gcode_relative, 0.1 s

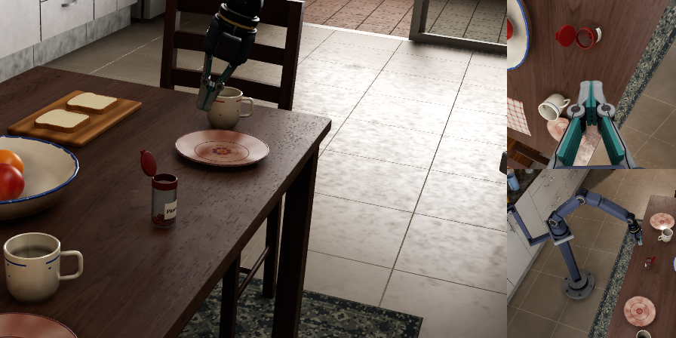R 486 432 245, 16 25 -95, -45 -84 -30, 0. Camera -691 971 687, 81 -44 -39, -45 -89 7

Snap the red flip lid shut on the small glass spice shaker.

G91 G1 X18.0 Y12.2 Z-10.2 A1.6 B-0.5 C-2.4 S0.1
